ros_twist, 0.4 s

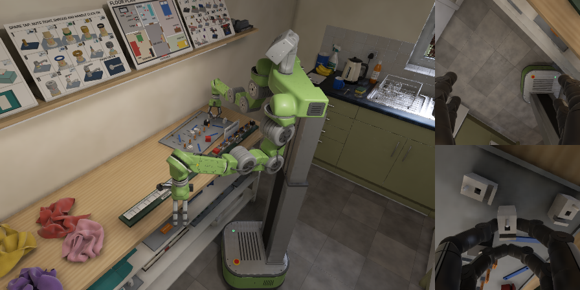R 302 -667 916, 4 20 -98, -98 19 0, 15, tips 18 -15 146, 18 16 146, -18 5 141, -18 -5 141. L 480 420 1147, 0 0 -100, 0 -100 0, 126, tips 18 74 147, 18 -74 147, -18 -74 147, -18 74 147. Base. Camera 411 1206 2068, -6 -80 -60, -100 4 5

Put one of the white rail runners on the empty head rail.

right_twist: {linear: {x: 0.041, y: 0.133, z: 0.060}, angular: {x: -0.01, y: -0.01, z: 0.23}}
right_gripper: {position: 0.000}
right_thumb: {thumb_x: 0.000, thumb_y: 0.000, thumb_z: 0.000}
right_index: {index_x: 0.000, index_y: 0.000, index_z: 0.000}
right_middle: {middle_x: 0.000, middle_y: 0.000, middle_z: 0.000}
right_ring: {ring_x: 0.000, ring_y: 0.000, ring_z: 0.000}
left_twist: {linear: {x: 0.000, y: 0.000, z: 0.000}, angular: {x: 0.00, y: 0.00, z: 0.00}}
left_gripper: {position: 0.126}
left_thumb: {thumb_x: 0.000, thumb_y: 0.000, thumb_z: 0.000}
left_index: {index_x: 0.000, index_y: 0.000, index_z: 0.000}
left_middle: {middle_x: 0.000, middle_y: 0.000, middle_z: 0.000}
left_ring: {ring_x: 0.000, ring_y: 0.000, ring_z: 0.000}
cmd_vel: {linear: {x: 0.000, y: 0.000}, angular: {z: 0.000}}
